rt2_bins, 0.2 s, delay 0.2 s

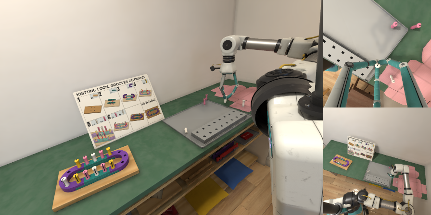R 265 -595 899, 0 -1 -100, -38 -92 1, 7, tips 0 -9 199, 9 5 199, -9 5 199. Base. Camera 159 288 1271, 48 -76 -44, -87 -49 -11

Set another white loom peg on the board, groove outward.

0 151 166 130 127 128 132 255 128 128 128 128 128 128 128 128 128 128 128 128
